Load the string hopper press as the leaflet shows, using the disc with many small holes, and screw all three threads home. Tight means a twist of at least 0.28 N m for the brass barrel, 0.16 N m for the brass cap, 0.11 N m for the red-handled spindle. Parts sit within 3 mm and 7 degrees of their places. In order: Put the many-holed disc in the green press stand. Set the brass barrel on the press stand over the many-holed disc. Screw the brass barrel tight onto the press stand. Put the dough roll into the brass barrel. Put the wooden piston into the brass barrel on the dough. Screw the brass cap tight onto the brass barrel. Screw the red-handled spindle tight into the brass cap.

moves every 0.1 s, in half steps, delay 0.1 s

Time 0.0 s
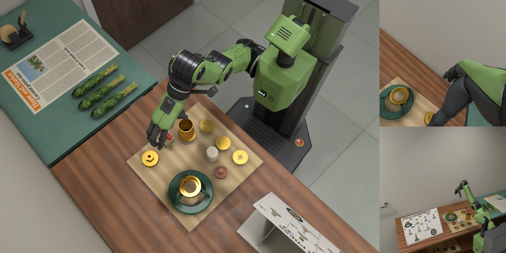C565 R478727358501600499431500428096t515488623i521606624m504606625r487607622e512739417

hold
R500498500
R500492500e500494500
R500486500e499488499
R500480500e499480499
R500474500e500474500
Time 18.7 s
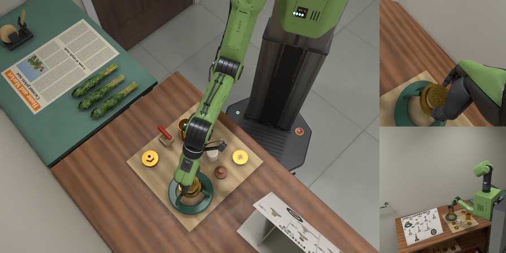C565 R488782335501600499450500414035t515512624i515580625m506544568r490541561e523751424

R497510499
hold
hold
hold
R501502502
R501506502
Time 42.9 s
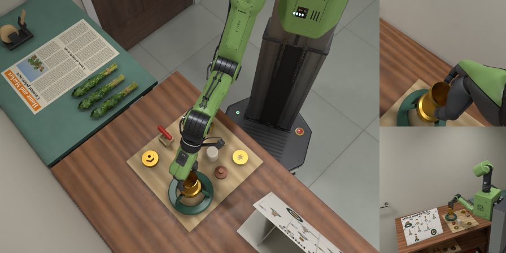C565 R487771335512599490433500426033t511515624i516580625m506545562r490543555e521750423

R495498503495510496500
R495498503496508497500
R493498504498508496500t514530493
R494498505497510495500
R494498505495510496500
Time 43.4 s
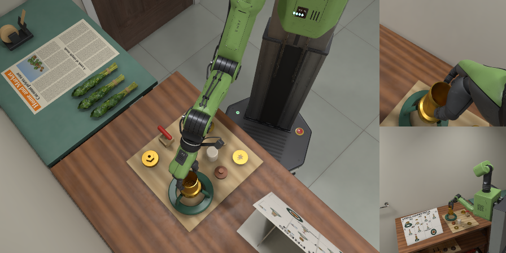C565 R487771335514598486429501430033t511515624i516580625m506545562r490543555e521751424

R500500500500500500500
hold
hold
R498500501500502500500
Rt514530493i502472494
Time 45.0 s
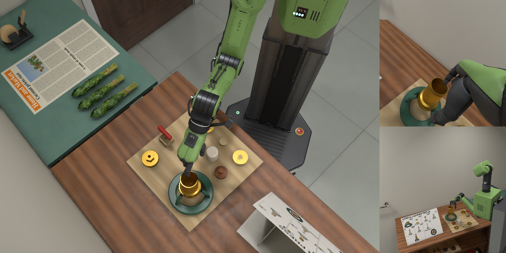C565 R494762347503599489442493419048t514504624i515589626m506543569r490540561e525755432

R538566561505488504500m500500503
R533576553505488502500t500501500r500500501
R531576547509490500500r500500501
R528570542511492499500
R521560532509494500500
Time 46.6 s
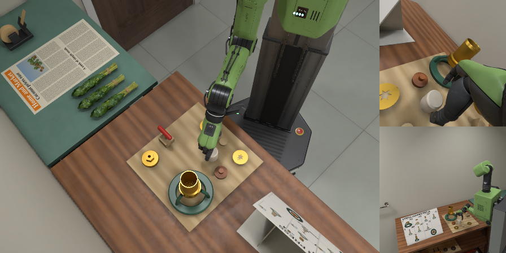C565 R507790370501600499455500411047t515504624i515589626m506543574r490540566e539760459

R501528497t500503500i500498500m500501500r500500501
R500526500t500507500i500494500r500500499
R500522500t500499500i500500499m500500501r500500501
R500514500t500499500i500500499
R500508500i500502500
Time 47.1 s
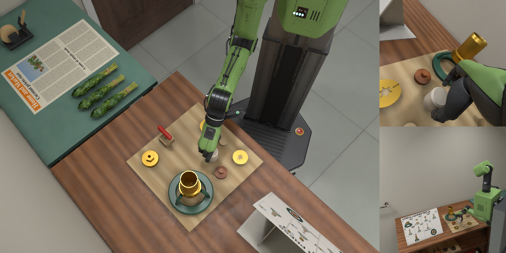C565 R507796369501600500455500410039t515510624i515584625m506544575r490540566e539760459

hold
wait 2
Rt500504500i500496500
Rt500505500i500495500r500500499
Ri500495500
Rt500504500i500495500
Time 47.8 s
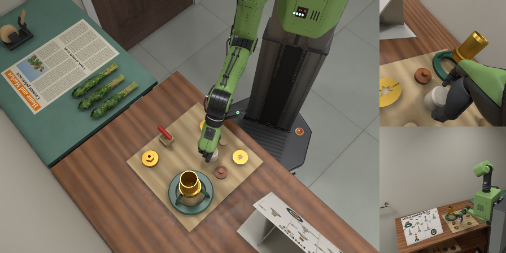C565 R507797369501600499455500410036t515512624i515582625m506544575r490540566e539760459

Rt500503500i500495500
Rt500503500i500495500
Rt500504500i500495500
Rt500504500i500495500
Rt501500500i500499500
Rt501504499i501495499m500500499
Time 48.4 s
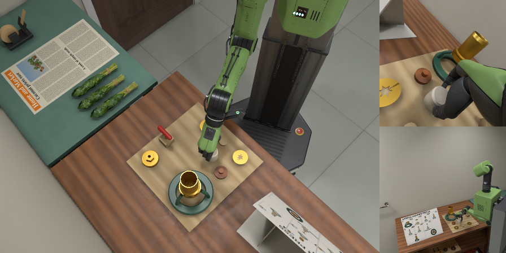C565 R507797369501600499455500410028t515517624i515575626m506543575r490540566e539760459

Rt501507499i501493499m500500497r500500497
Rt500507499
Rt500508499i500493499m500500497r500500497
Rm500500497r500500497
Rm500500497
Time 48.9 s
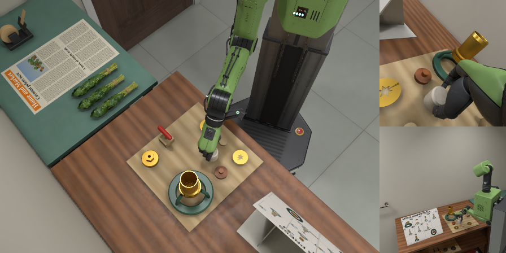C565 R507797369501600499455500410027t515517624i515574625m506544571r490540563e539760459

Ri501493499m500500497r500500497
hold
R502492499m500500497r500501498
R499478498
R496462493
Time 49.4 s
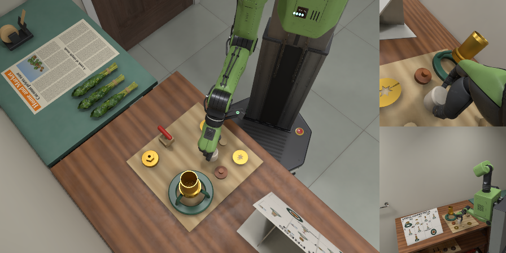C565 R507797369501600500455500410027t515517624i515574625m506544567r490541559e539760459

R492448484m500501498r500501499
R486434473500502500500
R480422465500504500500
R477416460500504500500
R475414455500504500500
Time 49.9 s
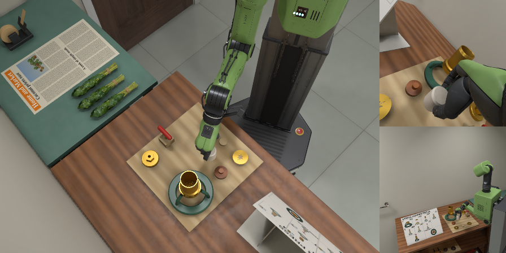C565 R504782364501600499454500411027t515517624i515574625m506545564r490542557e535759451

R474414453500504500500
R474412453500504500500
R471414452500504500500
R467422445500504500500
R465438439
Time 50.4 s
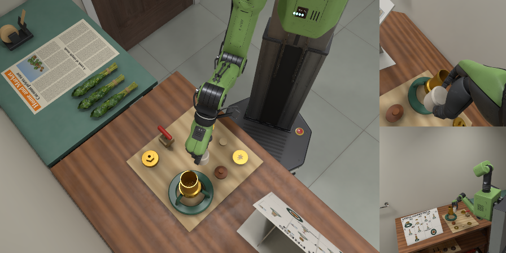C565 R497759352501600499451500413027t515517624i515574625m506545564r490542557e526754431

R463458436500502500500
R466482441500502500500
R471504452500502500500
R480514470
R490516485
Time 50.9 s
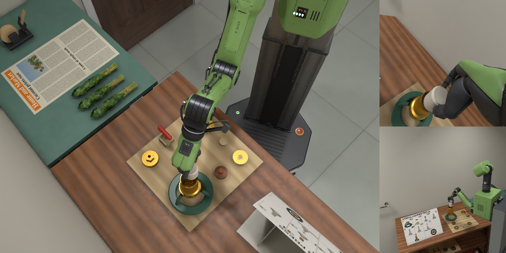C565 R488751336501600500449501414027t515517624i515574625m506545564r490542557e519745415

R497512495
hold
hold
hold
R499506503
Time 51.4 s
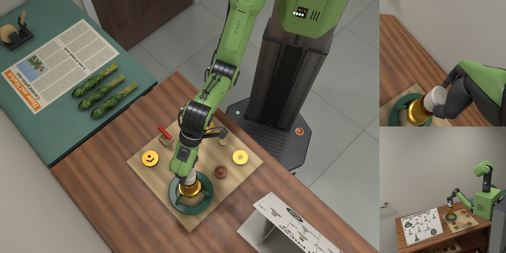C565 R487753334501600499449500414027t515517624i515574625m506545564r490542557e518745414

R500512504
R502518504
R501522502
R500528500
R500532500
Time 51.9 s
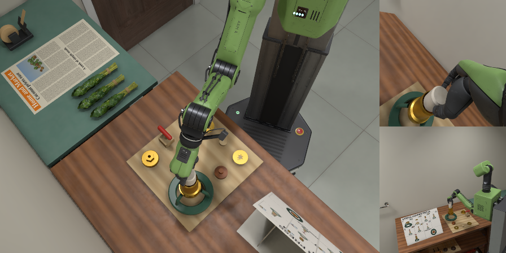C565 R487758335501600499449500414027t515517624i515574625m506545564r490542557e519746416

R500532500
R502526499
R503520501
R503512501
R501506502
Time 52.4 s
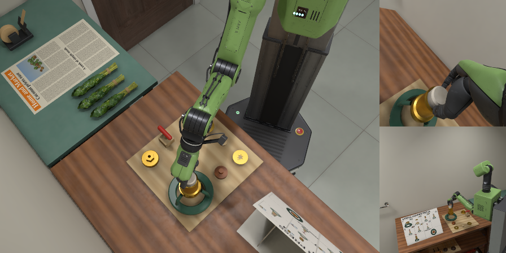C565 R487765335501600499449500414027t515517624i515574625m506545564r490542557e520748419

hold
R500500500
hold
Rt500505499i500494499
Rt500502500i500498500
Rt500499500i500501500
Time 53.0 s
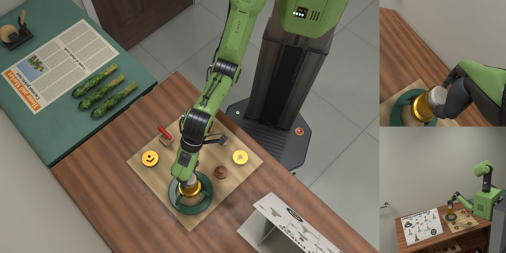C565 R487765335501600499449500414027t515517624i515574625m506545564r490542557e520748419

Rt500498500i500502500
Rt500497500i500503500
Rt500495500i500507500m500500502r500499502
Rm500499505r500499505
Rm500500506r500499506
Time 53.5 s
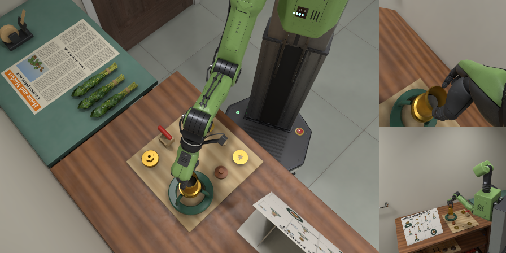C565 R487765335501600499449500414034t515513624i515580625m506544565r490541559e520748419

Rm500500506r500499505
Rm500500505r500499503
Rr500500502
R503494501
R505486504500498500500m500500501r500500501
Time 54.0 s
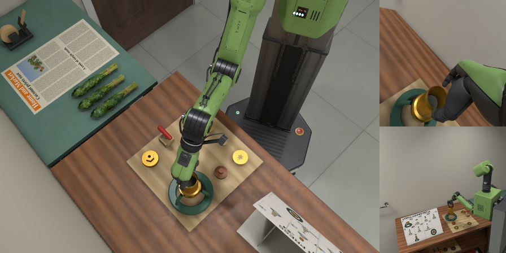C565 R487765335501600499449500414037t515511624i515582625m506544573r490540565e520748419

R516478510500496500500
R530476519500494500500
R552486532500488500500
R567504540500482500500
R570536541500482500500
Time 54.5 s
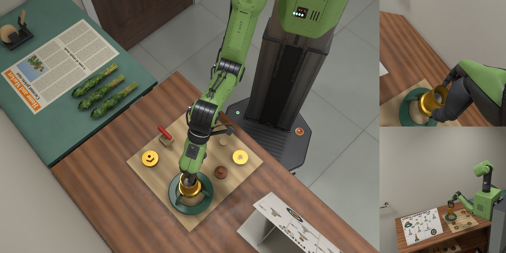C565 R495761340501600499455500411037t515511624i515582625m506544574r490540566e524750421

R563564535500484500500
R553586534502486499500
R545594531502488499500
R540592525500490500500
R535582520
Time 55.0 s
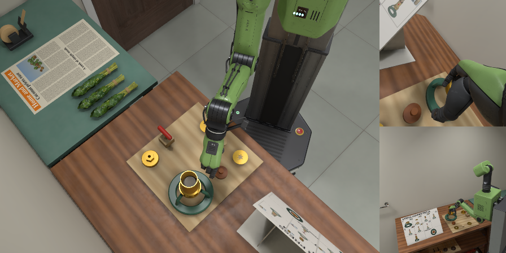C565 R509780349501600500467500406037t515511624i515582625m506544574r490540566e538757435

R526566516500496500500
R519552511500496500500
R512534505
R506522504
hold
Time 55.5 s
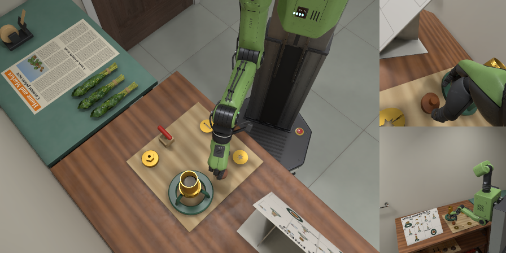C565 R515795352501600499470500404037t515511624i515582625m506544574r490540566e544759443

R501502502
hold
R500500500
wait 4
R501500497
hold
hold
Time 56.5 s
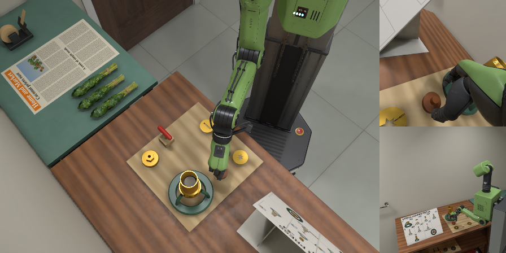C565 R515795352501600499470500404037t515511624i515582625m506544574r490540566e544759443

hold
R501508502t500509500i500495500
R500520504t500510500
R500526504t500505500i500495500
R501526502t500503500i500495500
R500520500t500499500i500499500
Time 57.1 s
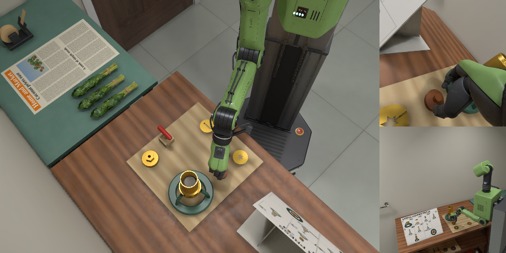C565 R515799353501600499470500405026t515519624i515576625m506544574r490540566e544759444

R500514500t500504499i500495499m500500499r500500499
R500506500t500502500i500498500m500499500r500500501
Rt500502500i500496500r500501500
R500502500i500500501m500500501r500500501
Rt500503500i500497500m500501500r500500499
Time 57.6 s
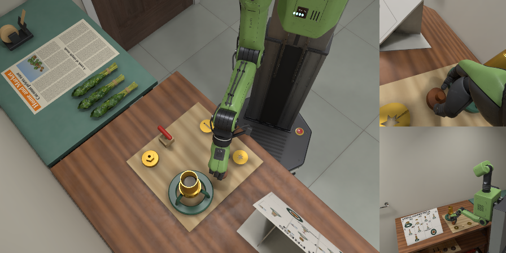C565 R515802353501600499470500405021t515521624i515572625m506543574r490541566e544759444

Ri500496500r500499500
Rt500504501i500494500
Rt500503500i500495500
Rt500504500i500494500
Rt500505500i500494500
